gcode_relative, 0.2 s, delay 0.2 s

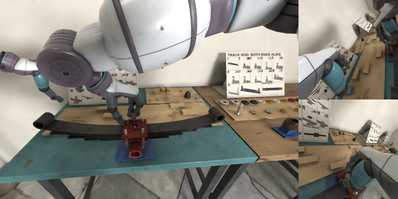R 600 55 124, 0 0 -100, 65 -76 0, 23, tips 22 36 153, 33 80 154, 9 79 154. L 719 299 168, 17 -20 -97, -63 73 -26, 57, tips 21 -19 153, 30 -97 155, 6 -96 155. Base. Head -4 31. Camera 271 -5 393, 85 -6 -52, -7 -100 0

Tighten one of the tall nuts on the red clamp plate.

T1 G91 G1 X-0.3 Y0.9 Z0.5 A-0.2 B0.1 C22.6 S22.4
T2 G91 G1 X0.0 Y0.0 Z0.0 A0.0 B0.0 C0.0 S56.7
